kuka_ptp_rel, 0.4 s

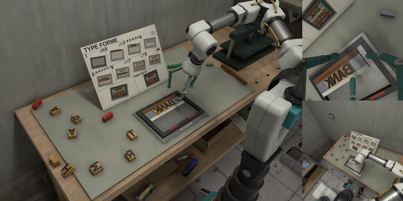R joints 111 36 -105 119 -94 72 64, 461 -31 86, 27 10 -96, -90 -32 -29, 75, tips 0 -44 199, 38 21 199, -38 22 199. Torso joints 335. Base. Camera -117 706 854, 53 -52 -67, -66 -75 5

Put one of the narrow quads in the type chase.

PTP_REL {A1 -1.66, A2 6.77, A3 -0.16, A4 -6.26, A5 6.77, A6 2.59, A7 -28.03}
GRIP(67.4)
SET_thumb({thumb_x 0.0, thumb_y 4.1, thumb_z 0.0})
SET_index({index_x -2.9, index_y -0.8, index_z 0.1})
SET_middle({middle_x 2.5, middle_y -1.7, middle_z -0.1})
